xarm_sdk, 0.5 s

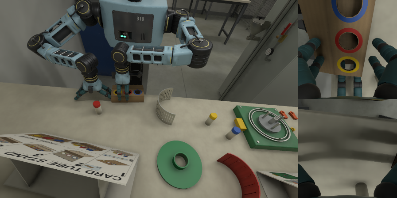R 362 -172 0, 0 -4 -100, -10 99 -4, 112, tips 18 -95 113, 19 93 114, -19 94 113, -19 -94 113. L 340 -26 45, 2 0 -100, 99 11 2, 86, tips 19 49 131, 19 -52 131, -19 -52 131, -19 49 132. Base. Camera 842 79 574, -66 4 -75, -3 100 8
right.set_servo_cartesian([362.3, -172.2, -0.2, -178.0, -0.1, -174.2])
right.set_gripper_position(850)
right.move_thumb(18.4, -94.6, 112.7)
right.move_index(18.6, 93.3, 113.6)
right.move_middle(-18.6, 94.5, 112.6)
right.move_ring(-18.6, -93.8, 113.2)
left.set_servo_cartesian([340.4, -26.4, 44.8, 179.0, 0.3, 96.5])
left.set_gripper_position(651)
left.move_thumb(18.7, 49.2, 131.2)
left.move_index(18.6, -52.5, 130.9)
left.move_middle(-18.6, -52.2, 130.9)
left.move_ring(-18.6, 49.2, 131.6)
base.move(0.0, 0.0, 0.0)

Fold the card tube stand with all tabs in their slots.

right.set_servo_cartesian([362.3, -173.7, -3.7, -176.2, -0.1, -174.1])
right.move_thumb(17.8, -94.0, 113.3)
right.move_index(18.6, 94.4, 112.6)
right.move_middle(-18.6, 94.9, 112.2)
right.move_ring(-18.6, -93.5, 113.4)
left.set_servo_cartesian([344.4, -26.7, 41.0, 175.4, 0.0, 96.4])
left.set_gripper_position(550)
left.move_thumb(18.7, 50.2, 130.9)
left.move_index(18.6, -48.1, 131.4)
left.move_middle(-18.6, -48.2, 131.4)
left.move_ring(-18.6, 49.9, 131.2)
base.move(0.0, -0.1, 0.0)
